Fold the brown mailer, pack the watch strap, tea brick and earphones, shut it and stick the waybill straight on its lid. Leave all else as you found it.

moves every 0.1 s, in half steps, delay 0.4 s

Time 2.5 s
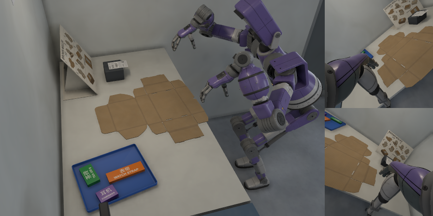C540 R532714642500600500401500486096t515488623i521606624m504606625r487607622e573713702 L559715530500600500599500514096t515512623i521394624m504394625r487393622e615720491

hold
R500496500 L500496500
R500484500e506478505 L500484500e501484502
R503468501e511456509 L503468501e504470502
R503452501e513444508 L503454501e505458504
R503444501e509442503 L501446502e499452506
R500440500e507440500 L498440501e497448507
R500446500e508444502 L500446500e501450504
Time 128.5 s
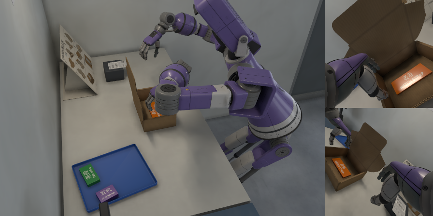C540 R484714619486598489425482436055t515512625i521582625m504582625r488582622e573700656 L496732531499600501597500523068t515495625i521411626m504412625r487411621e506672461

L481500389497490499500e586504399
L468498391500490500500e594510408
L456500399500490500500e586520428
L432504413500490500500e560518456
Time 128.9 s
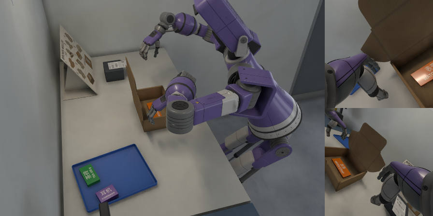C540 R484714619486598489425482436055t515512625i521582625m504582625r488582622e572700656 L497733511500600501597500526068t515495625i521411626m504412625r487411621e515672442

L411508428498490501500e528508481
L400514440500490500500e503504498
L399514449500490500500e485500510
L398512454498490501500
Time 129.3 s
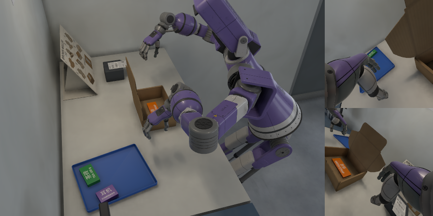C540 R484714619486598489425482436055t515512625i521582625m504582625r488582622e572701656 L492733489500600501594500533068t515495625i521411626m504412625r487411621e533674423

L394510457499490503500
L397508457499490503500
L395506454499490503500
L396508455499490503500e456500538
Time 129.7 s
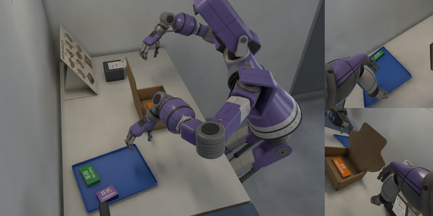C540 R484714619487598489425483436055t515512625i521582625m504582625r488582622e572701656 L470735474501600500592499540068t515495625i521411626m504412625r487411621e534676423

L393512458501490502500e450500547
L392512460501490502500
L399510463498492501500
L431504477499494503500
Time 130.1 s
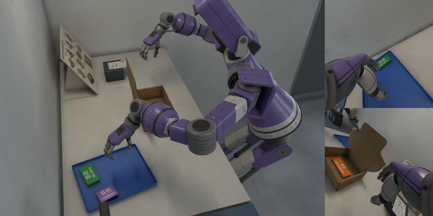C540 R484714619486598489425483436055t515512625i521582625m504582625r488582622e572701656 L449737465501600500589499546068t515495625i521411626m504412625r487411621e527676429

hold
hold
hold
hold
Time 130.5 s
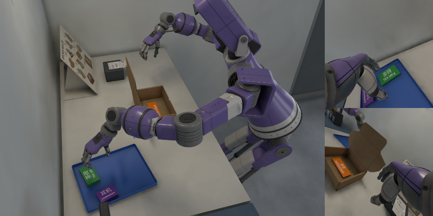C540 R484714619487598489425483436055t515512625i521582625m504582625r488582622e573700656 L428739456501600500586499552068t515495625i521411626m504412625r487411621e517678439

hold
L499502503
hold
hold
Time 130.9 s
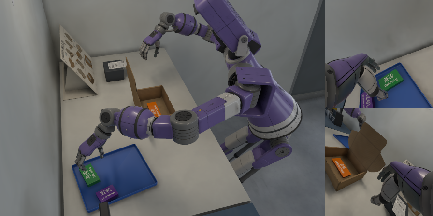C540 R484714619486598489425483436055t515512625i521582625m504582625r488582622e573700656 L427739456500600501585500552068t515495625i521411626m504412625r487411621e517678439

L498500501
hold
hold
L492522498
L483544500500498500500
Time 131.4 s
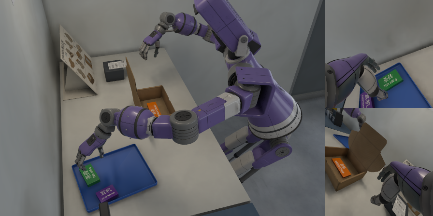C540 R484714619487598489425483436055t515512625i521582625m504582625r488582622e573700656 L427739456500600500585500552068t515495625i521411626m504412625r487411621e517679440

L478558500
L478556500
L484556499
L490554500e486522522
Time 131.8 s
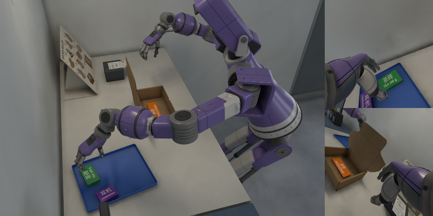C540 R484714619486598489425483436055t515512625i521582625m504582625r488582622e573700656 L426742456500600501585500552068t515495625i521411626m504412625r487411621e515681442

L497548499
L500534500
L502518499
hold
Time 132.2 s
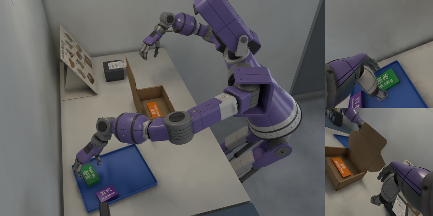C540 R484714619487598489425483436055t515512625i521582625m504582625r488582622e573700656 L422752456500600501585499553068t515495625i521411626m504412625r487411621e513686446

hold
hold
L500500500
hold
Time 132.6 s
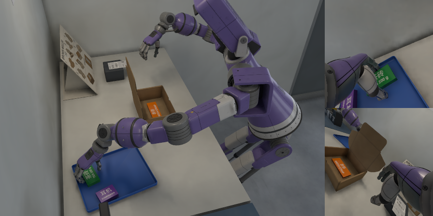C540 R484714619486598489425483436055t515512625i521582625m504582625r488582622e572701656 L422760456500600501585500553068t515495625i521411626m504412625r487411621e512689448

L502500499
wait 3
Lt500498500i500501500m500503500r500503500
Lt500496500i500503500m500505500r500505500
Lr500505500
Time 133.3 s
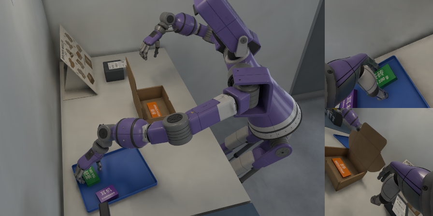C540 R484714619487598489425483436055t515512625i521582625m504582625r488582622e572701656 L422760456500600501585500553068t515495625i521411626m504412625r487411621e512689448

Lt500496500i500504500m500505500r500505500
Lt500496500i500504500m500505500r500505500
Lt500496500m500505500r500505500
Lt500496500i500504500m500505500r500505500
Lt500496500i500504500m500505500r500505500
Lt500501500i500504500m499500500r500501500
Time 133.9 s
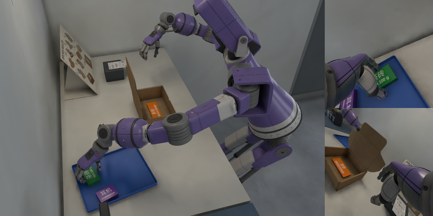C540 R484714619487598489425483436055t515512625i521582625m504582625r488582622e572701656 L422760456500600501585500553059t515491625i521415626m504417625r487418621e512689448

Li500505500m500499500r500499500
Li500505500
Lt500495499i500503499m500503499r500501500
Lt501482498i499507499m500506499r500502500
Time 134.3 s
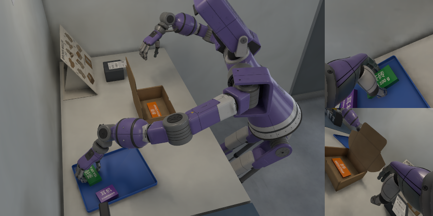C540 R484714619487598489425483436055t515512625i521582625m504582625r488582622e572701656 L422760456500600501585500553053t515488625i521419626m504421626r487422622e512689448

L500498500t502471495i499513497m500509498r501504500
L500484500t502470494i499516497r501504499
L501466502t502470494i500518497m500511498r500505499
L510434508
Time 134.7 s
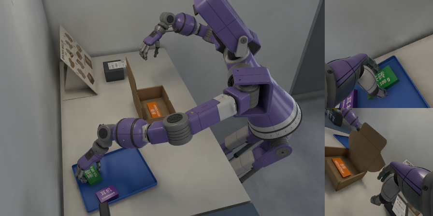C540 R484714619487598489425483436055t515512625i521582625m504582625r488582622e572701656 L422760456500600501585500553053t515490625i521422626m504421625r487421622e512689448

L526410516t501470494
L549408525
L572424530499500498500e538452449
L594454534e542464449
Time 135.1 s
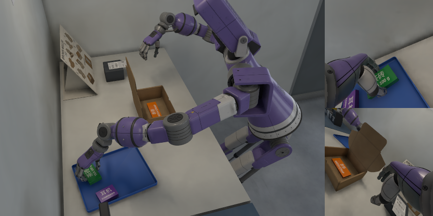C540 R484714619487598489425483436055t515512625i521582625m504582625r488582622e572701656 L422757456500600500585500553049t516487624i521422625m504423625r488423621e513687447

L606476536
L609490538
L605490542
L608490544501504497500
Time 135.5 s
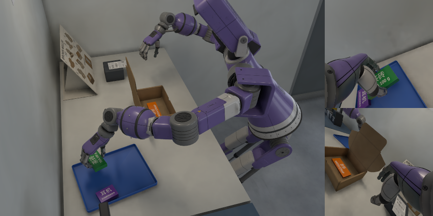C540 R484714619487598489425482436055t515512625i521582625m504582625r488582622e573700656 L433739462499600500585501553049t516487625i521423625m504423625r487424621e521676435

L607492542501510497500e534494472
L610490543501512497500t500469493e532490476
L607488545502512499500
L607488549502514499500
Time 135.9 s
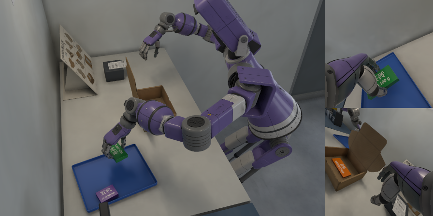C540 R484714619487598489425483436055t515512625i521582625m504582625r488582622e573700656 L455736469499600500585501553049t516487625i521423625m504423625r487424621e529676427

L604492552501514497500
L591494564501512497500
L574496582499512498500e447488539
L549498598499514498500e424488565
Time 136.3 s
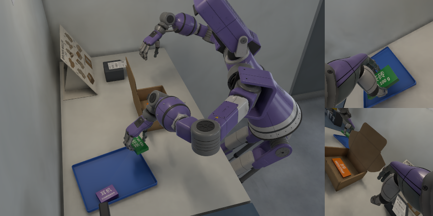C540 R484714619486598489425482436055t515512625i521582625m504582625r488582622e572701656 L477733478499600500589501546049t516487624i521423625m503423625r487424621e535675422

L531500608499514498500e411488589
L519500616501514497500e411492606
L513506613501512497500t499470493m501510497e421498606
L497500612502512499500e436498608
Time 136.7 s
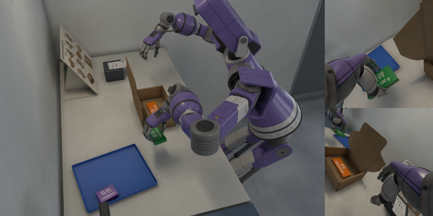C540 R484714619487598489425483436055t515512625i521582625m504582625r488582622e572701656 L493732490499600500592501539049t516487624i521423625m503423625r487424621e531674426

L489504610500512500500e447502605
L478502612500510500500e456502608
L474500613e466502609
L473500611e475504608
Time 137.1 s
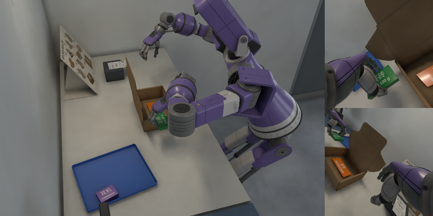C540 R484714619487598489425483436055t515512625i521582625m504582625r488582622e572701656 L498733515500600500596500529049t515487624i521423625m504423625r487424621e510673451

L474500613e483504609
L471504615e490506609
L469506614
L474528599
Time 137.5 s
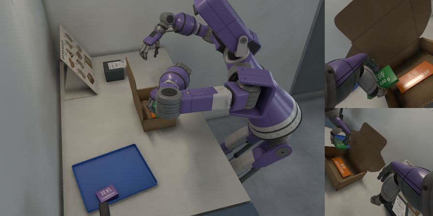C540 R484714619487598489425483436055t515512625i521582625m504582625r488582622e572700656 L493733538500600499597500524049t515487624i521423625m504423625r487424621e503673474

L478552581
L489582547
L497596517
L500576500e504556502
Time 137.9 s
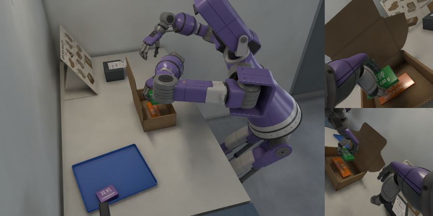C540 R484714619487598489425483436055t515512625i521582625m504582625r488582622e572700656 L488734558501600499597500524049t515487624i521423626m504423625r487424621e502675491

L501548497e504544495
L499526498t501469494i499516497
L500522500
L500516500
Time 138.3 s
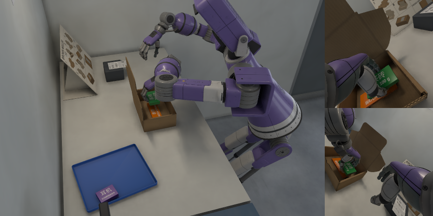C540 R484714619487598489425483436055t515512625i521582625m504582625r488582622e572700656 L486751570500600499597500524049t515487624i521423626m504423625r487424621e504687503

hold
hold
Lt501476496i500512498m500507498r501503500
Lt500492500i500504500m500502500r500501500
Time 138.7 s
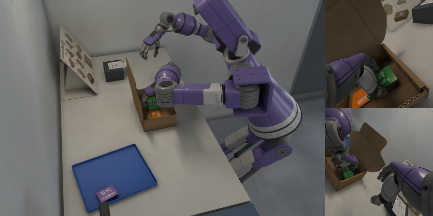C540 R484714619486598489425483436055t515512625i521582625m504582625r488582622e572700656 L486756570500600500597500524049t515488624i521423625m504423625r487424621e504691502

Lt500501500i500499500m500499500r500499500
Lt500501500i500499500m500499500r500499500
Lt500501500i500498500m500498500r500498500
Lt500502500i500498500m500498500r500497500
Lt500504500i500494500m500494500r500494500
Lt500508500i500490500m500489500r500489500
Li500490500m500489500r500489500
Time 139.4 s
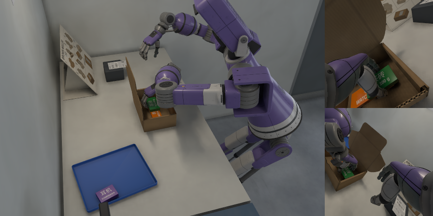C540 R484714619487598489425483436055t515512625i521582625m504582625r488582622e572700656 L486757570500600500597500524053t515490624i521422626m504422625r487422621e504691502

Lt500504500m500493500
hold
hold
hold
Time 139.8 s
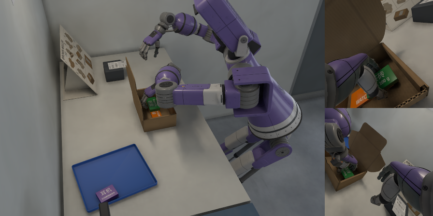C540 R484714619487598489425483436055t515512625i521582625m504582625r488582622e572700656 L486757570500600500597500524070t515497625i521412626m504412625r487412622e504692502

hold
L500498500
L501480502
L501456502
L502420499
L502396492e491440484
L508402463e490440461
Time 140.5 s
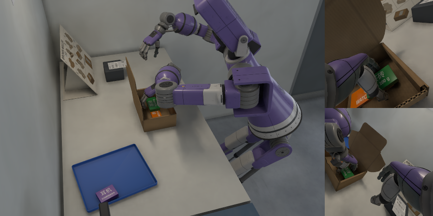C540 R484714619487598489425483436055t515512625i521582625m504582625r488582622e572700656 L486757570500600500597500524073t514498625i521410626m504409625r487409621e504691502

L516430428e490456429
L520462403t500499500e493462405
L524486391e500464398
L525498385e508470392
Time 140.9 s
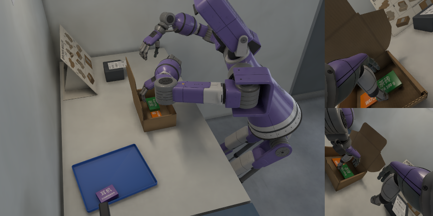C540 R484714619487598489425482436055t515512625i521582625m504582625r488582622e572700656 L486740569500600500597500524073t515498625i521409626m504409625r487409621e502681498

L527500381e516484387
L530500382e524494384
L531502386e532498392
L525500382499494498500e543498387
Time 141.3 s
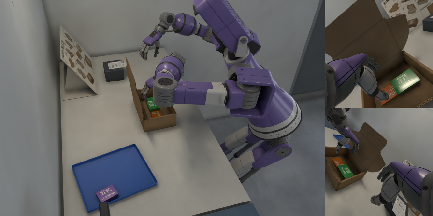C540 R484714619486598489425482436055t515512625i521582625m504582625r488582622e572700656 L491732549499600501597500524073t515497624i521409626m504409625r487409621e502674478

L517500381499490498500e555498384
L502500377499490498500e572502377
L489502379499490498500e586506382
L480502380499488498500e594506393
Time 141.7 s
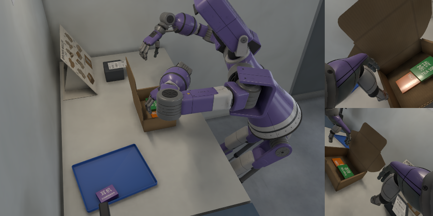C540 R484714619487598489425482436055t515512625i521582625m504582625r488582622e572701656 L496732526499600501597500524073t515497624i521409626m504409625r487409621e508673455

L474502386500488500500
L465504393498490501500
L452504399498490501500
L440506403500490500500
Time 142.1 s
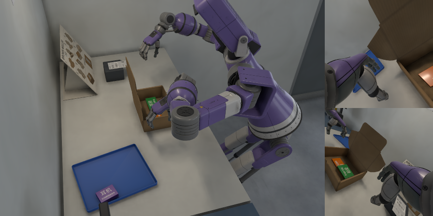C540 R484714619486598489425482436055t515512625i521582625m504582625r488582622e573700656 L496732501500600501595500531073t515497624i521409626m504409625r487409621e525674431

L432508406500488500500
L428512407498488501500
L422514406498490501500
L421512407500490500500
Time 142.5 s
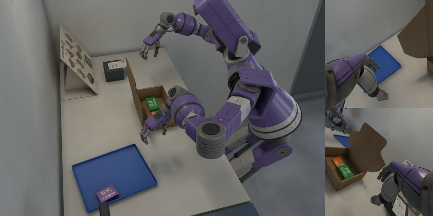C540 R484714619486598489425482436055t515512625i521582625m504582625r488582622e572701656 L487733479500600500592500538073t515497624i521409626m504409625r487409621e542677418

L419508408500488500500
L419510408499488503500e487498506
L423512410499490503500e478494510
L425512413498490501500
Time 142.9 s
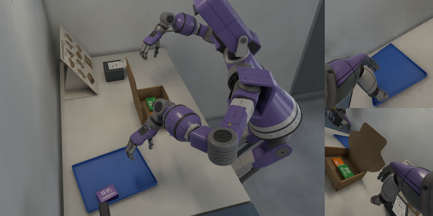C540 R484714619486598489425482436055t515512625i521582625m504582625r488582622e572701656 L474735462501600500590499544073t515497624i521409626m504409625r487409621e546678416

L432510420498490501500
L457504452
L482502481
hold
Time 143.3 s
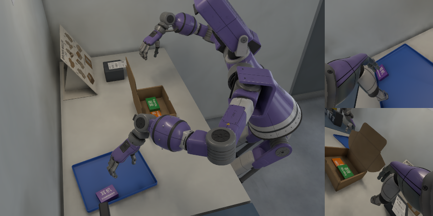C540 R484714619486598489425482436055t515512625i521582625m504582625r488582622e572700656 L458737443501600501586499551073t515497624i521409626m504409625r487409621e544678417

hold
hold
hold
L499502503
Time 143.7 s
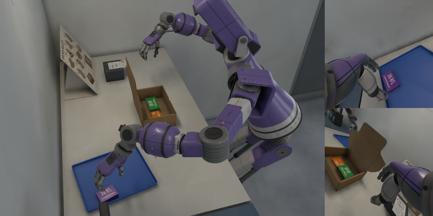C540 R484714619487598489425483436055t515512625i521582625m504582625r488582622e572701656 L449738432501600500584499555073t515497624i521409626m504409625r487409621e540678419

hold
hold
hold
L486522500500498500500t500506500i500494500m500494500r500494500
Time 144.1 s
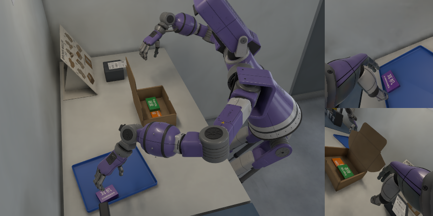C540 R484714619487598489425483436055t515512625i521582625m504582625r488582622e572701656 L449738432500600500584500555073t515497624i521409626m504409625r487409621e540678419

L474542501t500508500i500492500m500492500r500492500
L467558501
L471556501m500497500
L482558503
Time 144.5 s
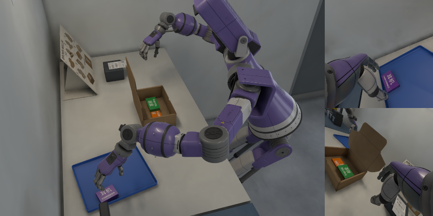C540 R484714619486598489425483436055t515512625i521582625m504582625r488582622e572701656 L448740433500600500584500555075t514498625i521408626m504408625r487408622e539678420

L491560504
L495550503
L498534501
L501516502
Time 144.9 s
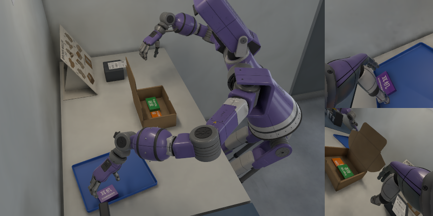C540 R484714619487598489425483436055t515512625i521582625m504582625r488582622e572701656 L442750433501600500583500555089t514505624i521401626m504401625r487401622e533681423

L503506501
Le498492501
hold
hold
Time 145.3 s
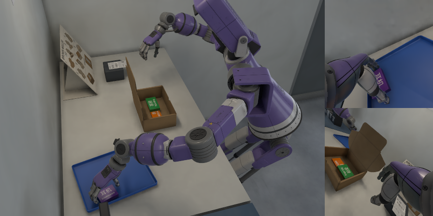C540 R484714619487598489425483436055t515512625i521582625m504582625r488582622e572701656 L442759433500600500583500555089t514505624i521401626m504401626r487401622e531686426

Lt501498500i500502500m500502500r501503500
Lt501495500i500504500m500505500r501505500
Li500504500r500505500
Lt500496500i500504500m500505500r500505500
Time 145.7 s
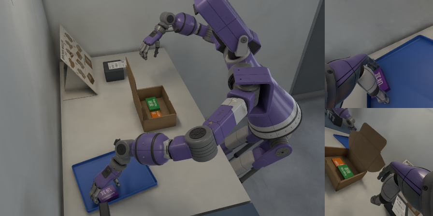C540 R484714619486598489425483436055t515512625i521582625m504582625r488582622e572700656 L442759434500600500583500555089t514505624i521401626m504401626r487401622e531685426

Lt500496500i500504500m500505500r500505500
Lt500496500i500504500m500505500r500505500
Lt500496500i500504500m500505500r500505500
Lt500501500i500504500m500505500r500505500
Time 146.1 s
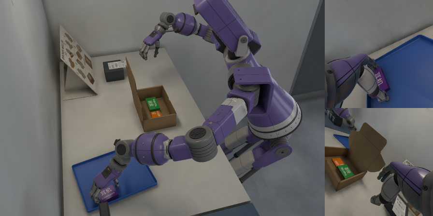C540 R484714619487598489425483436055t515512625i521582625m504582625r488582622e572700656 L442759434500600500583500555079t515500625i521406626m504406626r487406621e531685426

Li500504500m500499500r500501500
Li500504500r500499500
Li500499500m500500499r500501500
Lt500488501i500504500m500505500
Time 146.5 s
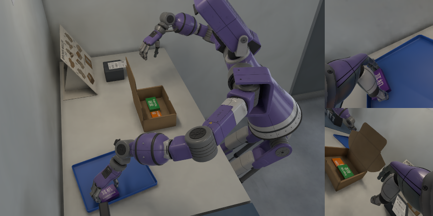C540 R484714619487598489425483436055t515512625i521582625m504582625r488582622e572700656 L442759433500600500583500555073t516499624i521411626m504411626r488412621e531685426

Lt501476500i500511500m500508499r500503500
Lt501468498i500517499m500510499r500505500
Lt501470498
L499500498t500471497i499517499m501510499r500505500
L499498498r500505500
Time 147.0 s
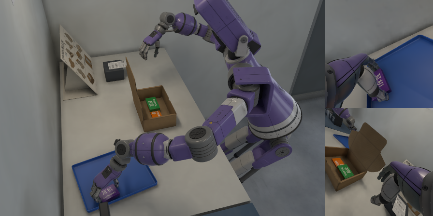C540 R484714619487598489425483436055t515512625i521582625m504582625r488582622e572700656 L442759433500600500583500555070t516498625i521412626m504412625r488412621e531685426

hold
Li500517499
L500500500
hold
L500492500
L500480500
